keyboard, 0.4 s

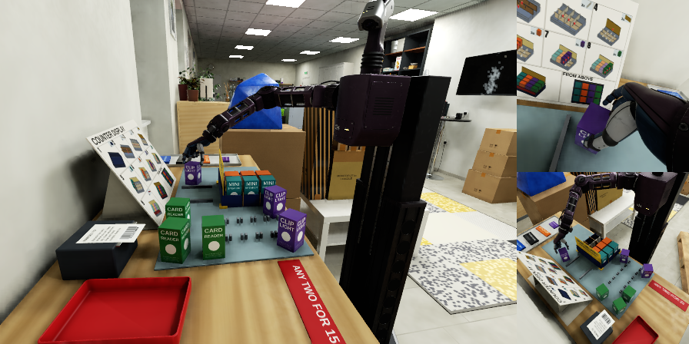R -264 287 998, -7 91 -41, -99 0 16, 43, tips 13 1 104, 13 77 105, 5 37 62, -8 34 55, -18 33 50. Base. Camera 386, 1 30 95, 100 -4 0

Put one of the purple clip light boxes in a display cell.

> f6 x2 thumb 0 2 0 index 0 -3 0
